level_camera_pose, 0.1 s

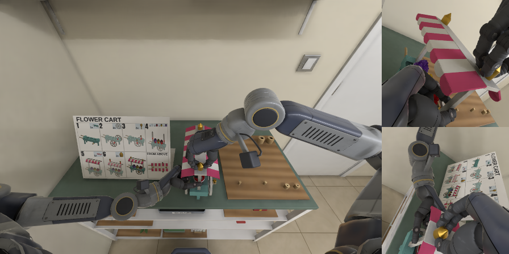R 29 357 230, 0 100 0, -99 0 17, 12, tips 14 32 124, 24 60 126, 6 57 125, -10 43 56, -22 42 50. L 26 455 229, 96 26 -8, -8 0 -100, 0, tips 16 -35 124, 17 -55 126, 7 -45 63, -10 -43 56, -22 -42 51. Base. Head 0 41. Camera 610, 0 66 75, 100 0 0
R507589307500600500401500517012t500500500i500500500m500500500r500500500l500500500 L507614307596526492492500400000t500500500i500500500m500500500r500500500l500500500 B500500500 E500500

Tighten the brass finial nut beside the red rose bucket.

R507589307500600500405500532000t502512497i498493498m499495497r500499500 Lt503483494i502517493l501500500
